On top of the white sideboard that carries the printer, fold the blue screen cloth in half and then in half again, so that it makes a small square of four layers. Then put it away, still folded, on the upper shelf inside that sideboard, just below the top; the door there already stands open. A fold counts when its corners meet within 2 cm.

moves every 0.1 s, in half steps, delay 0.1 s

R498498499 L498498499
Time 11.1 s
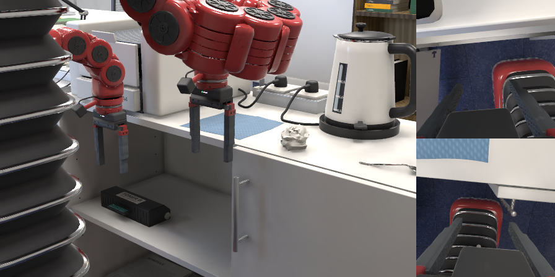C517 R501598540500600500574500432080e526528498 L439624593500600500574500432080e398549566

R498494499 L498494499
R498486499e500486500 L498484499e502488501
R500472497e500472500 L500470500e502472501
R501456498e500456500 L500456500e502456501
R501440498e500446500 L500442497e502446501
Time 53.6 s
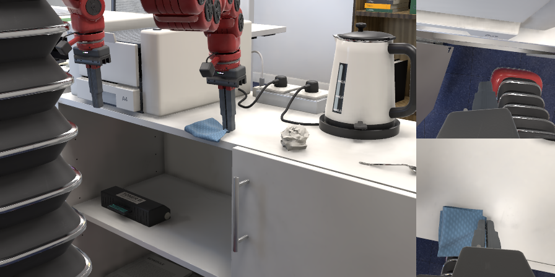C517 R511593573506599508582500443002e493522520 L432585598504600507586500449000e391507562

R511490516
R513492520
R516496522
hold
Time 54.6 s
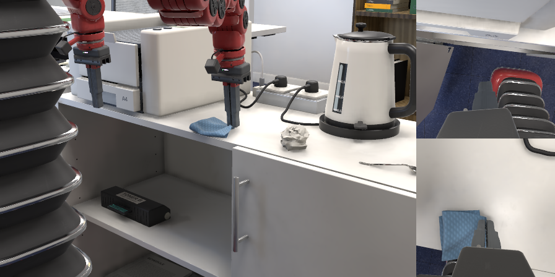C517 R513592577506599508582500443002e495520524 L432585598504600507586500449000e391507562

R504504495500500500508
R504500495500500500509
R505498494
R505494494500500500506
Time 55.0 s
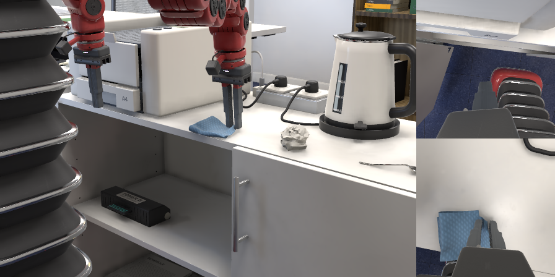C517 R514593577506599508582500443016e495520524 L432585598504600507586500449000e391507562

R504482495
R502468497500500500509
R509454504
R516450512
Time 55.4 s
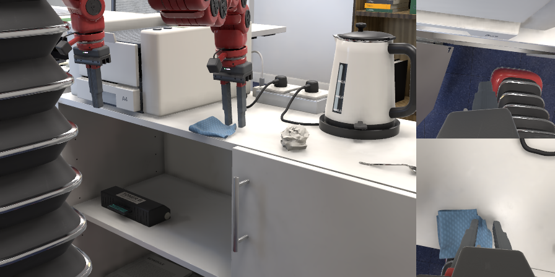C517 R514590577506599508582500443026e496519524 L432585598504600507586500449000e391507562

R516462512
R510480507500500500500
R503492502
hold
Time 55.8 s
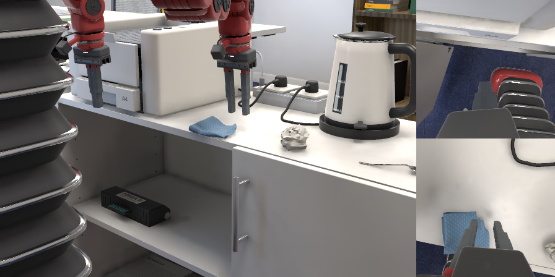C517 R517584579506599508582500443026e497517526 L432585598504600507586500449000e391507562

hold
R497498500498484499497e511500498 L524498488506502495500e509512482
R496500502500470497500 L551498479512504491500e515518471
R495500504498458496500 L573498473517506488500
R495500504498454496497 L582496472521506486500
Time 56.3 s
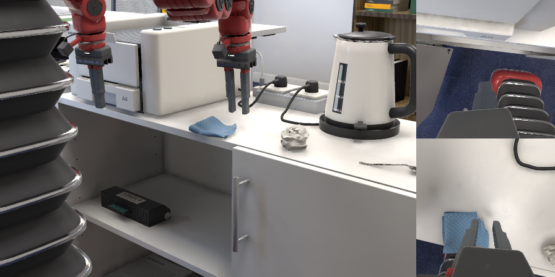C517 R516584579506599509587499451023e499517526 L436586596507599511586500448000e393509559

R495498504498452496500 L585496471520506483500
R495500504498450496497 L584496468520506483500
R494500505498450496500 L581498469519506484500
R496500505496452495500 L583496470519506484500
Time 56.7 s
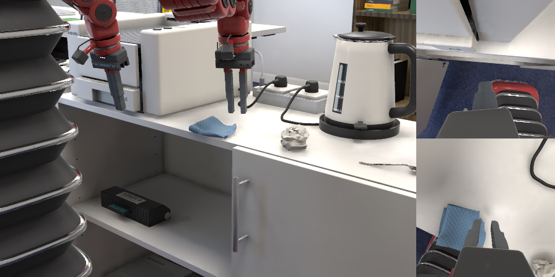C517 R516585580506599509597496476017e500517526 L450585592515596522584499445000e396513554

R495500506496452495500 L584498468519506484500
R495500506496452495496 L585498467519506484500
R495500506498452496500 L592496464519506484500
R492498507498452496500 L596496462519506484500
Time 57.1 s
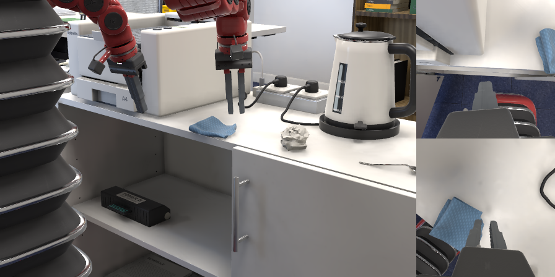C517 R515585581506599509600493503013e501516527 L464586587524592531582499443000e401517551

R495498506498452496500 L592496464519506484500
R495498506498450496496 L583496467519506484500e536526489
R496498505498450496500 L576494470519506484500e533524490
R495498506498452496490 L575494471520506483500
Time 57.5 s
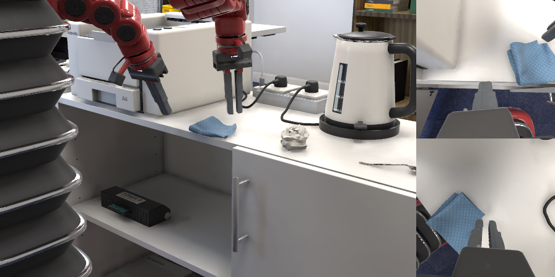C517 R514585582506599509595492530009e503515527 L478585582532586540580498440000e408522549

R495500506498452496500 L575494471519508484500
R495500506498452496500 L577494468519508484500
R496500505498452496500 L580494468519508484500
R494500505498452496500 L581494466519506484500
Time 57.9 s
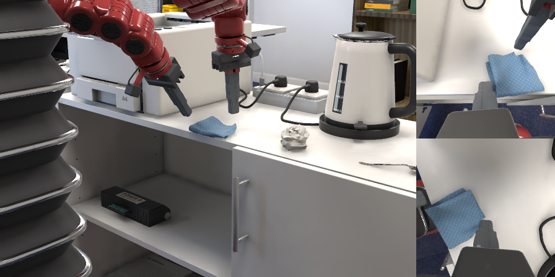C517 R514586583506599509583490555000e503515528 L490585578541578548578498437000e414526545

R495500504496452495500 L579496465519506484500
R495500504496452495500 L582494464519506484500
R494498505496450495500 L582492464519506484500
R496498505498454496500 L575494467518506486500
